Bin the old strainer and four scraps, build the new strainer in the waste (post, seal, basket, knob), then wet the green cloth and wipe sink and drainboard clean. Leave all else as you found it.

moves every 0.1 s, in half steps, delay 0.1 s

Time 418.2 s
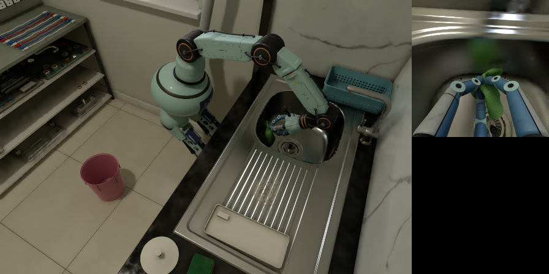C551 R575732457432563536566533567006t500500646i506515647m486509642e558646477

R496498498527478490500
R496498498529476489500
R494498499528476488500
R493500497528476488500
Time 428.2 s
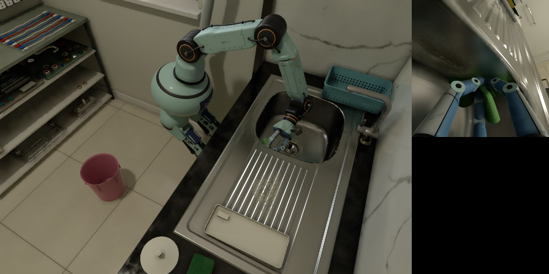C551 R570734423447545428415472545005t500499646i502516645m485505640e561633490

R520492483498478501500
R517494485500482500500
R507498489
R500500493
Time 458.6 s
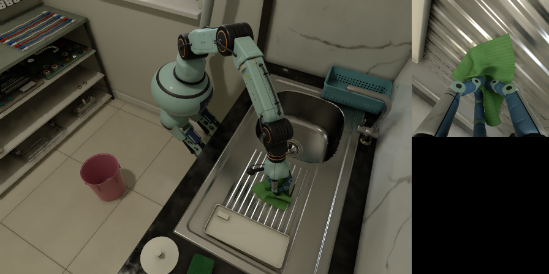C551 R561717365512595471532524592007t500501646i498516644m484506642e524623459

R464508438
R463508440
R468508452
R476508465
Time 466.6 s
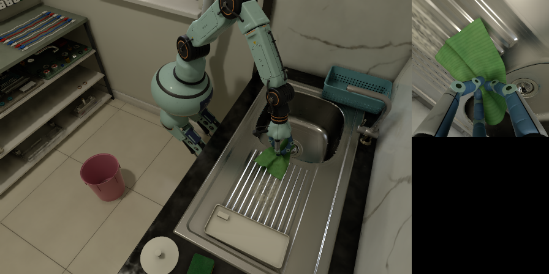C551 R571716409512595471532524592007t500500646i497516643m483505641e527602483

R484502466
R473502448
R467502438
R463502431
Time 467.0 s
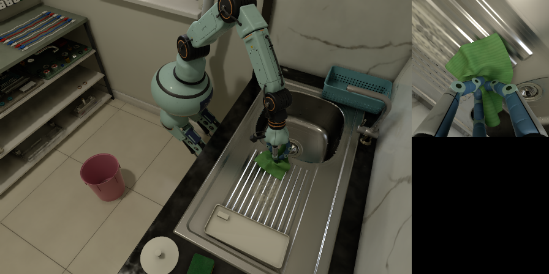C551 R567717400512595471532524592007t500500646i497516643m483505641e526604479

R459502426
R461504428
R463504431
R464504433
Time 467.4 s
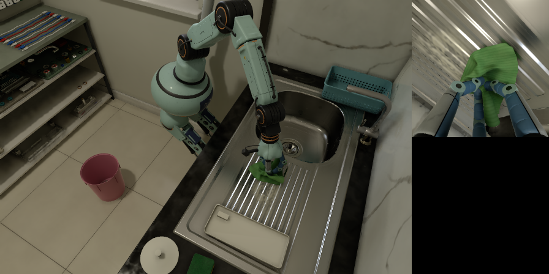C551 R559717385512595472532523592007t500500646i497516643m483505641e523609470

R464506430
R462508427
R461508428
R463510431i484473481
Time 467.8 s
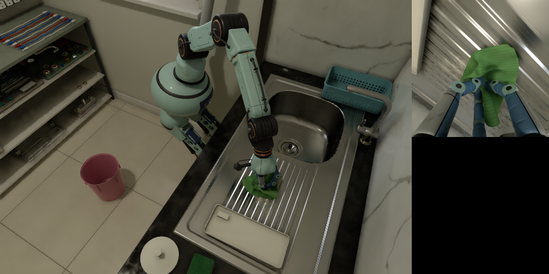C551 R551717370512595472532523592007t500501646i497516643m483505641e520616462

R466510434
R477512439
R494514445
R522514456
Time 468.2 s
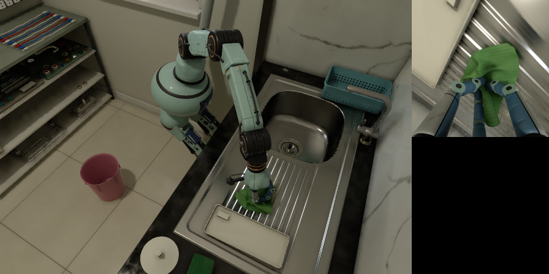C551 R545717356512595472532523592007t500501646i497516643m483505641e516626453

R547516462
R565520465
R557516479
R544518499
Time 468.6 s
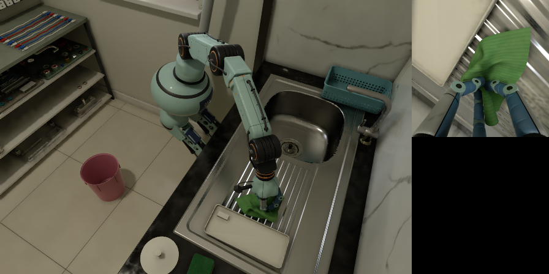C551 R553717350512595472532523592007t500501645i497516643m483505641e518637448

R514514522
R490514530
R466512533t500522485
R448512534
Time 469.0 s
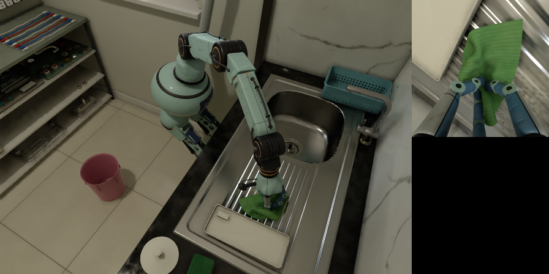C551 R554717353512595470532525592007t500501645i497516642m483504641e520634450

R444514535
R450514538
R464516541
R495516526i485474483
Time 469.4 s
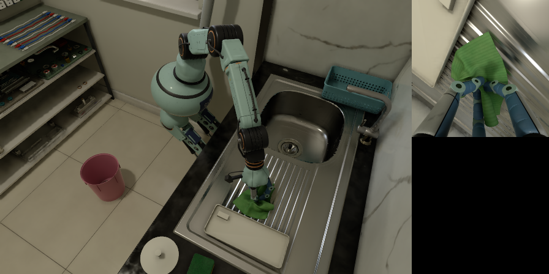C551 R543717360513594470532525591007t500500646i496515642m483503641e516622455

R528516507
R550516490
R557516479
R559512473
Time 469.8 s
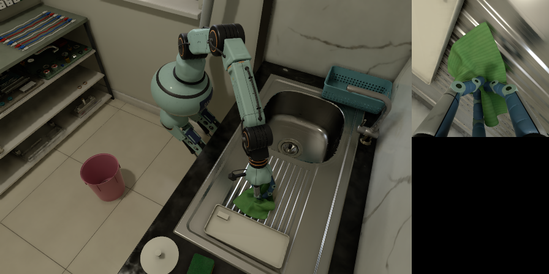C551 R548717361511595471532524592007t500500646i496516642m483503641e517622456

R561516470
R558512481
R556516489
R537512496
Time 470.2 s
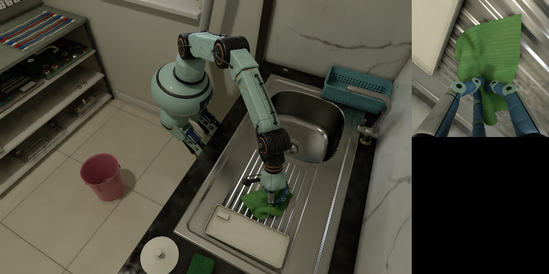C551 R558717357511595471532524592007t500501646i496516642m483504641e522632452

hold
hold
hold
R488516519
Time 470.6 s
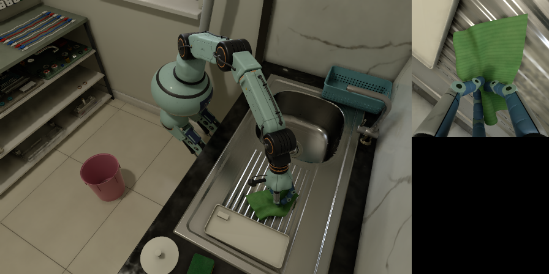C551 R562717356512595471532524592007t500501646i496516642m483504642e524634452

R472516534
R454518540
R446518535
R442516531
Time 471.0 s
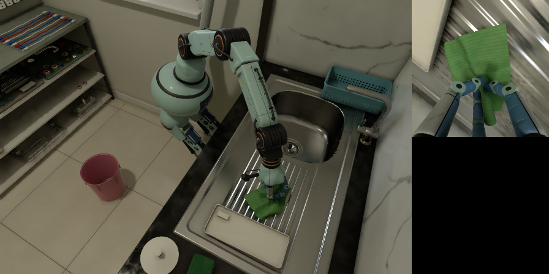C551 R556717362513594470532525591007t500501646i495516642m483503642e522626456

R443516530
R448516534
R464514534
R492516526
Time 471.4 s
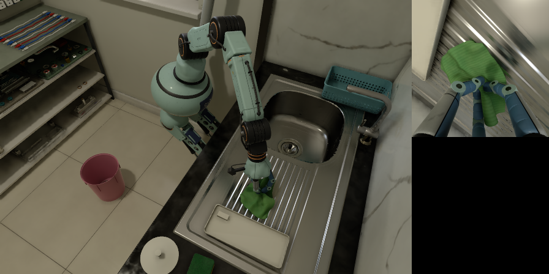C551 R546717368513594470532525591007t500501646i495515642m483503642e517617460

R530516507
R550516490
R557518479
R559516473
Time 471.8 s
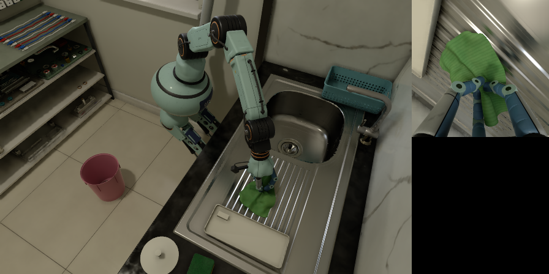C551 R551717368511595471532524592007t500501646i496516642m483503641e519617460

R568516470
R562514478
R563514492
R547512527
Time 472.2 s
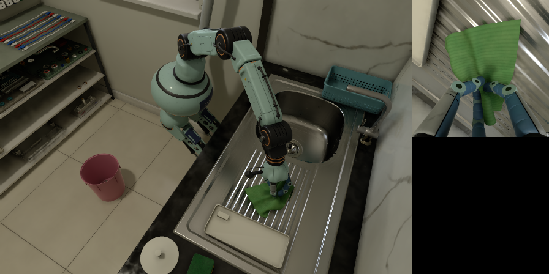C551 R561717364511595471532524592008t500501646i495516642m483503641e523626457

R546512559
R533510576
R525506579
R519504561
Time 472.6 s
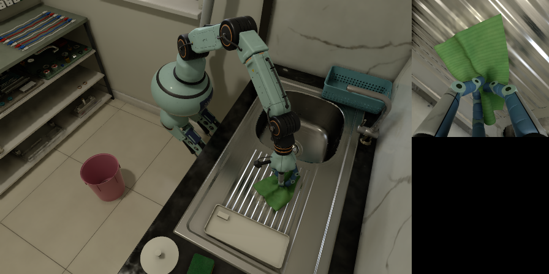C551 R570717376512595470532525591008t500501646i494516642m482503642e527620463

R513504541
R506502522
R502502508
hold
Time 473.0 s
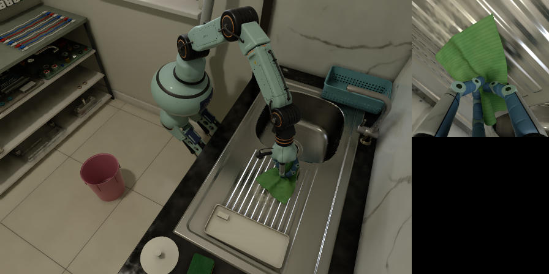C551 R571717383512595471532524592008t500501646i494516642m482503642e528615468

hold
R507484507500502500500
R510464513499504498500
R512444519498506497500
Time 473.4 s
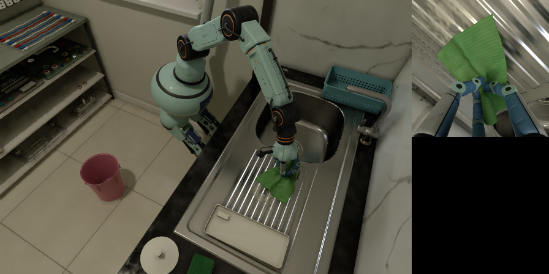C551 R572714384512595471533524591008t500501646i495516642m482503642e528614469

R514432522500508496500
R519430531500510496500
R526434538497512495500
R538444554495520491500
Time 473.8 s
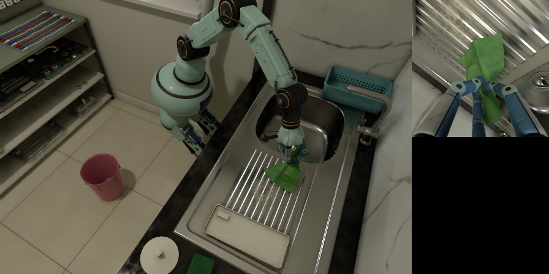C551 R576700390513594468540524588008t500501646i495516642m482503642e526606476

R548452567493526488500
R555460574492528486500
R557466578493528485500m520496490
R555470579493528485500
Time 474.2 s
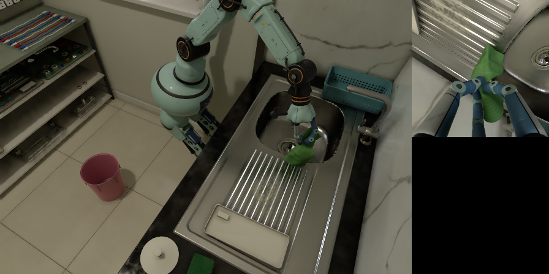C551 R587690405514591460558525578007t500501646i495515642m482503642e526598488

R558472579492528486500
R560478578492526486500
R563486576491526485500
R568496576487526482500
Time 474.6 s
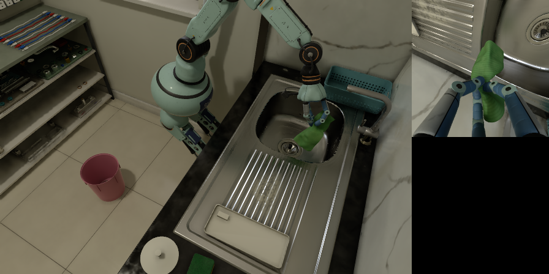C551 R600684422515586451575522562007t500501646i495515642m482503642e527594499

R574504574486526481500
R575506569486524481500
R576508566483524480500
R575508569483524480500
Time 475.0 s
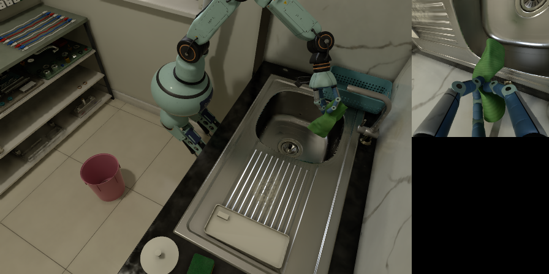C551 R616685437516578439588517545007t500501646i495515642m482503642e533595505

R577506568483524480500
R576508559483524480500
R579512548483524480500
R578516525481518484500
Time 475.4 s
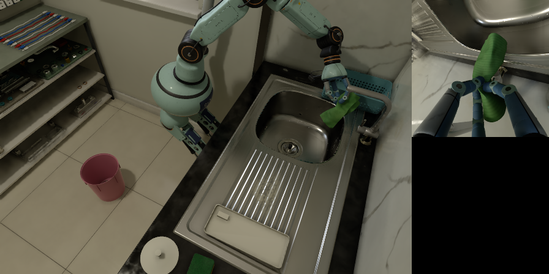C551 R632686451514567427596508526007t500501646i495515642m482503642e546603511

R575518501479512489500
R571522485480508491500
R564524477483506492500
R558526469483506492500
